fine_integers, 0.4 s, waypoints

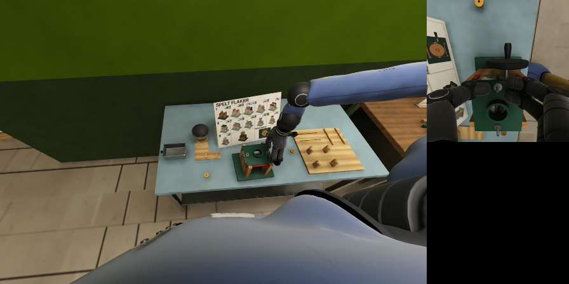R 468 -397 157, 1 0 -100, -99 14 -1, 25, tips 0 -25 159, 15 23 160, -15 23 160. Base. Camera 124 -23 887, 53 -11 -84, -20 -98 0
46845,-39673,15654,-20589,23676,-105,2528,0,-2474,15897,1517,2309,16032,-1517,2300,16020,0,0,0

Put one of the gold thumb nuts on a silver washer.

46802,-39666,17868,-20589,23683,-104,3470,0,-2920,15882,1517,2842,16036,-1517,2754,16021,8,2,2
